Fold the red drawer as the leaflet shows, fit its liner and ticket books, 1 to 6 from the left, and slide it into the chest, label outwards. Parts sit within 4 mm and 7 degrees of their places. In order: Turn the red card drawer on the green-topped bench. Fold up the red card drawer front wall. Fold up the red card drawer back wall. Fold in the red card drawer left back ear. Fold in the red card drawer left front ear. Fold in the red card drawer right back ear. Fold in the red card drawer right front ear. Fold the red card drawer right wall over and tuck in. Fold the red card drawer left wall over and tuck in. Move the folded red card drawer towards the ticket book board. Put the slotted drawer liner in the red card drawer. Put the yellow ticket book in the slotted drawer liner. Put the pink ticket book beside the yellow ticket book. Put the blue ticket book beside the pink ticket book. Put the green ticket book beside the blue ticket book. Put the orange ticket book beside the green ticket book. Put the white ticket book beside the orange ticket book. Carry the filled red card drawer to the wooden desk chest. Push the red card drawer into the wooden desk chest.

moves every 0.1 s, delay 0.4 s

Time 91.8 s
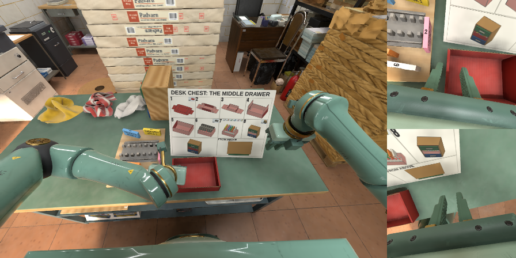C550 R576611322499599517600500503020e623585266 L488627312504585552598507480035e415573295 E498550

L516491500485544513510
L515491499484544513500
L514491499485543513500e531489512
L510493500489530509500
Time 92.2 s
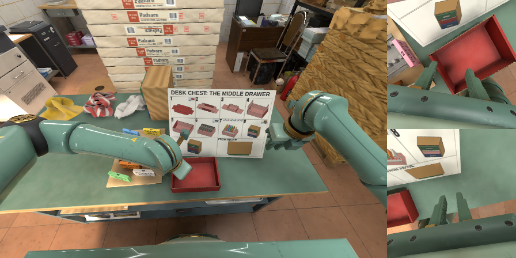C550 R576611322500599517600500503020e623585266 L496623312511596526563513424057e418562302 E498550

L504497500495512503500
hold
L499500499501500500500
hold
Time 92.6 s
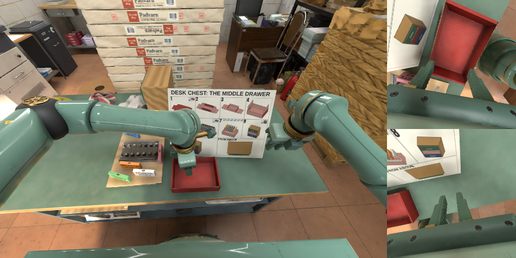C550 R576611322499599517600500503020e623585266 L501620312501600500509500400067e429556306 E498550

L500500500500500500500
L483501508
L460502519
L448503525
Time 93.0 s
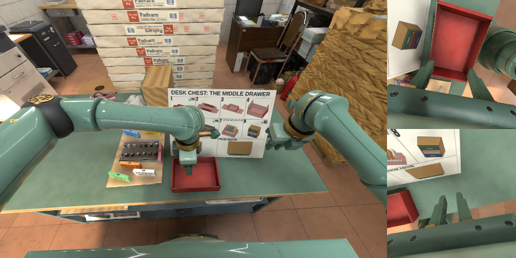C550 R576610322499599517600500503020e623585266 L502619312500600500506500400067e429556307 E498550

L445503527
L446503527
L446503527
L446504526
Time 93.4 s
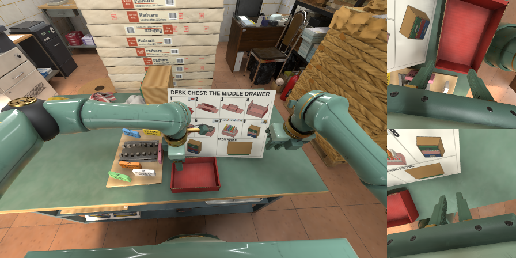C550 R576610322499599517600500503020e623585266 L487620319501600500506500400067e417556303 E498550

L445503526
L446503526
L448503526
L463502518
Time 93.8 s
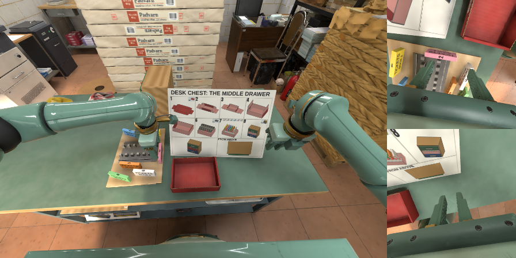C550 R576610322499599517600500503020e623585266 L463622331501600499506499400067e401556294 E498550

L485500507
hold
hold
L501500500
